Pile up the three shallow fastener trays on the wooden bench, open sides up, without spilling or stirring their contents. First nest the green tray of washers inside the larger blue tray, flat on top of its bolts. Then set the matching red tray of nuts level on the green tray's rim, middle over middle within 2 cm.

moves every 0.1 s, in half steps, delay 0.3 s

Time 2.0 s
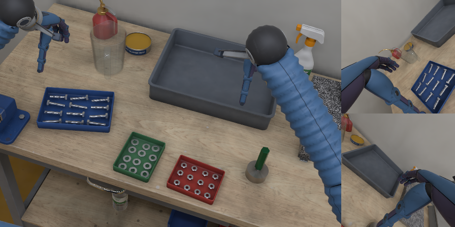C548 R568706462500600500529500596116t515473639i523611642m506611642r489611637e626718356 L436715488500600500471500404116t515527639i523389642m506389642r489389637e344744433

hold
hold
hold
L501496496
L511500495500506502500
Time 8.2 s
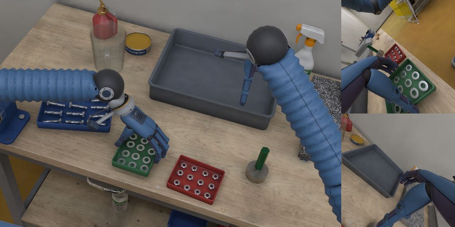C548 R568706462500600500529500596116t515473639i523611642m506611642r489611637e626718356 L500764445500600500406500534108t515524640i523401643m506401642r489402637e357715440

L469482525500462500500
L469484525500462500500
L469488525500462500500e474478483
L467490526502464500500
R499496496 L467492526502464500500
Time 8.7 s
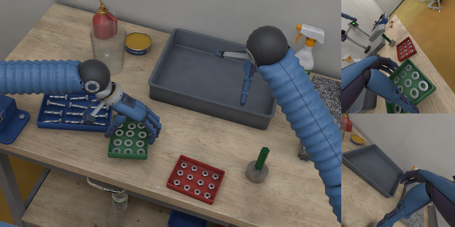C548 R568706462500600500529500596116t515473639i523611642m506611642r489611637e626718356 L493755450500600500400500505108t515524640i523401642m506401642r489402637e349707435

L467494526500462500500
L467496526500462500500
L467496526502464500500e483488487
L469494525502464502500
L469494525500462502500
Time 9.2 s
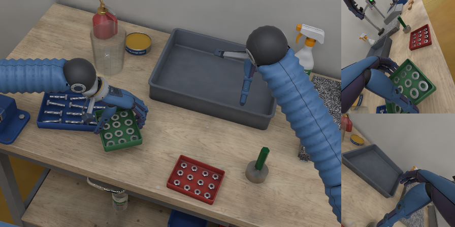C548 R568706462500600500529500596116t515473639i523611642m506611642r489611637e626718356 L484754459500600499406500467108t515524640i523401642m506401642r489402637e341702431

L467494526500462500500
L467496526500464500500
L467496526500464502500e495492495
L469496527502462502500e497492497
L469494527502462500500t500485505i500505501e497494497
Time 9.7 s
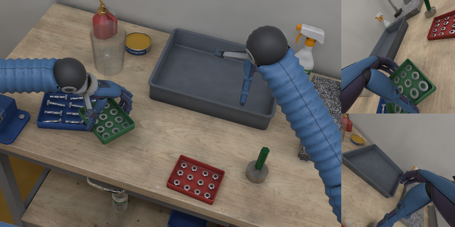C548 R568706462500600500529500596116t515473639i523611642m506611642r489611637e626718356 L476754465501600499420500440108t515524640i523401642m506401642r489402637e336700427

L467496526500464500500e497494497
L467494526500464502500
L466496524502462502500
L468496523502462502500
L469498525500462502500
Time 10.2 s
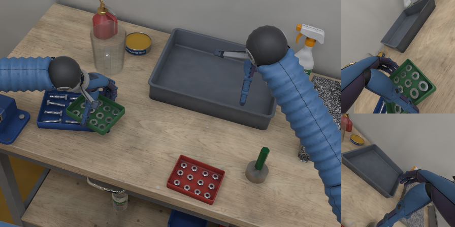C548 R568706462500600500529500596116t515473639i523611642m506611642r489611637e626718356 L467754474501600499448500415108t515524640i523401643m506401642r489402637e333698425

L469498527500464500500
L467500526500464500500e509496504
L465504526500466502500e505496503
L462510531500472502500e503506503
L467518528500482502500e498512502
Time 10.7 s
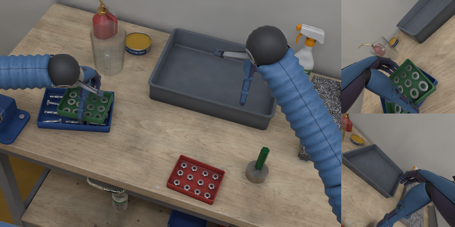C548 R568706462500600500529500596116t515473639i523611642m506611642r489611637e626718356 L458754481501600500481500402108t515524640i523401643m506401642r489402637e333697424

L477518517
L491510506
L498502500
hold
hold
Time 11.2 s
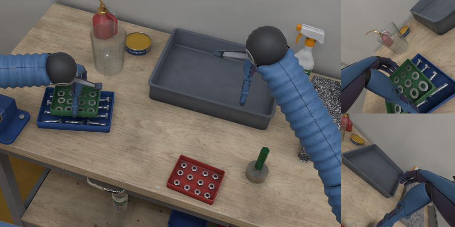C548 R568706462500600500529500596116t515473639i523611642m506611642r489611637e626718356 L451758488500600500498500400108t515524640i523401643m506401642r489402637e332698424

hold
hold
hold
L502494498t499486504
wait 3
L501504496
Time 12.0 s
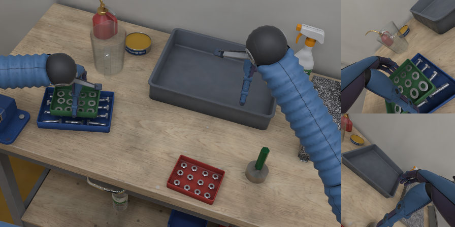C548 R568706462500600500529500596116t515473639i523611642m506611642r489611637e626718356 L450759488500600500498500400108t515524640i523401643m506401642r489402637e332699424

L501514494
L501520496500502500500
L501520496
L499514496
L500508498
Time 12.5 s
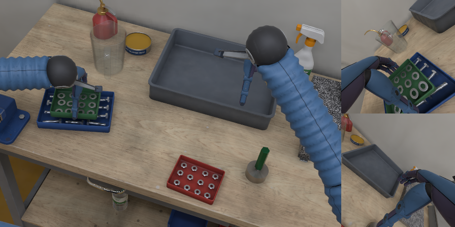C548 R568706462500600500529500596116t515473639i523611642m506611642r489611637e626718356 L451761488500600500498500400107t515524640i523401643m506401642r489402637e332699424

hold
hold
hold
Lt500493502i500502500m500504500r500502500
Lt500499500i500499500m500500501r500500501
L499498496t500501500m500499500r500499500
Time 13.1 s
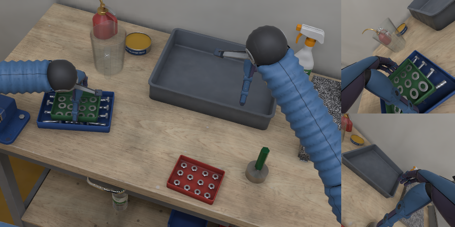C548 R568706462500600500529500596116t515473639i523611642m506611642r489611637e626718356 L451765488500600500497500400108t514524640i523401643m506402642r489402637e332701425

L501494496i500499500m500499500r500499500
L502482498i500499500m500499500r500499500
L502466498e506484501
L512446489t500502499i500496500m500497500r500497500e511476502
L528434479500502500500t500504499i500492500m500490500r500490500e524468507
L555444463500506500500t501503499i500491500r500489500
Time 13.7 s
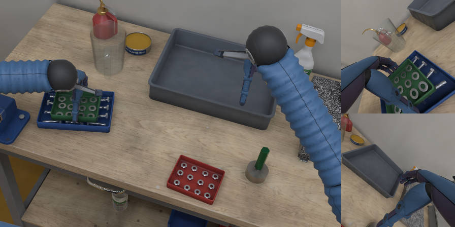C548 R568706462500600500529500596116t515473639i523611642m506611642r489611637e626718356 L451764488500600500497500400111t514526639i523400643m506400643r489401637e332701425

L578458448500510500500t501500500m500493499
L593478438500512500500i500498499e566476530
L595488438500510500500e575478532
L596494435500510500500e579484534
L598498435500512500500i500499500e583486533
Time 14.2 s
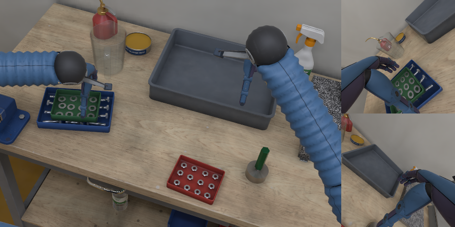C548 R568706462500600500529500596116t515473639i523611642m506611642r489611637e626718356 L461751481500600500493500400116t515528638i523390643m506390643r489389638e339694427

L597498437500512500500e585488530
L595496438500510500500e586488528
L594496436500510498500e590492525
L595494438500512498500e591488521
L593498438500512500500e593496520
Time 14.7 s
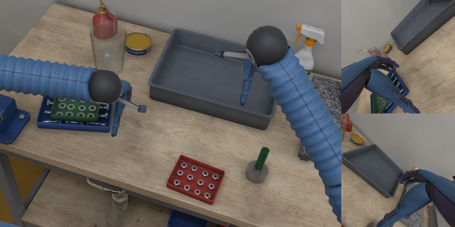C548 R568706462500600500529500596116t515473639i523611642m506611642r489611637e626718356 L487750464500600500483500401116t515527638i523389642m506389642r489389638e359687434

L591494439500510500500e596492516
L592498436500510498500e597498513
L592498436500512498500e596498509
L592504436500512500500e600500506
L591508439500510500500e601506504
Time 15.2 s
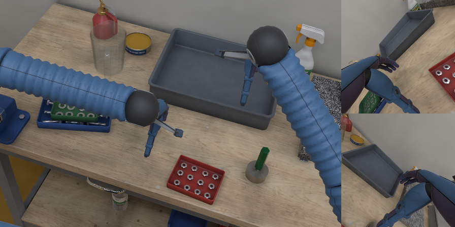C548 R569706462500600500529500596116t515473639i523611642m506611642r489611637e626718356 L510750450500600500474500403116t515527638i523389642m506389642r489389638e383684439

L580524445500508498500e593518504
L564538457500506498500e577522503
L537538473
L514530489
L499516496
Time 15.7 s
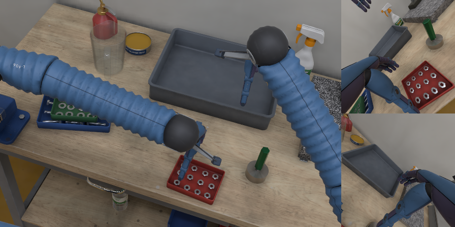C548 R569706462500600500529500596116t515473639i523611642m506611642r489611637e626718356 L537753432500600500464500407116t515527638i523389642m506389642r489389638e409683440

R496496499
L498496498
hold
hold
hold
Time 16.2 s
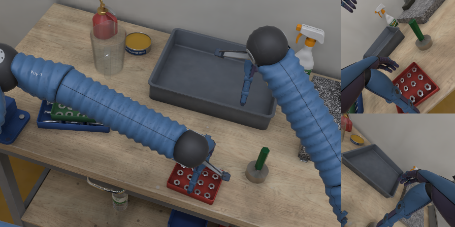C548 R568706462500600500529500596116t515473639i523611642m506611642r489611637e626718356 L542760429500600500463500407116t515527638i523389642m506389642r489389638e415686440

L496496501
L494496501
hold
hold
hold
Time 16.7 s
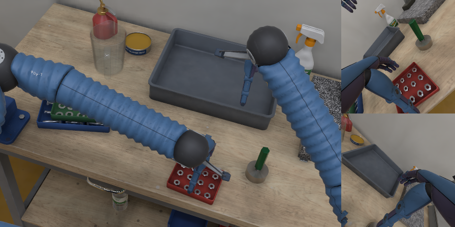C548 R569706462500600500529500596116t515473639i523611642m506611642r489611637e626718356 L542760429500600500463500407116t515527638i523389642m506389642r489389638e415686440

L500506498
L500518498
L500532498
L500540498
L500534498e508524507
L498522498e507512503
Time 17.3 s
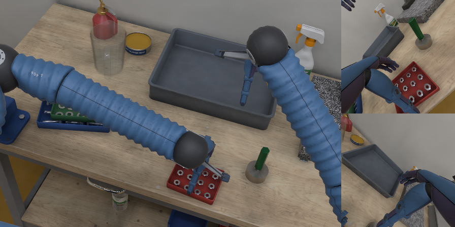C548 R569706462500600500529500596116t515473639i523611642m506611642r489611637e626718356 L542761429500600500463500407116t515527638i523389642m506389642r489389638e415688441

Le506506501
L497500497
hold
Lt500492503i500504500m500504500r500503500
Lt500490503i500505500m500505500r500505500
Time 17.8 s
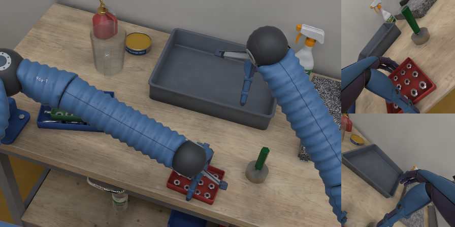C548 R569706462500600500529500596116t515473639i523611642m506611642r489611637e626718356 L542770429500600500463500407116t515527638i523389642m506389642r489389638e417691442

Li500505500m500505500
Lt500495501i500505500m500505500r500505500
Lt500494502i500501500m500501500r500505500
Lt500484506i500503501m500502501r500505500
Lt500478507i500506502m500503501r500501500
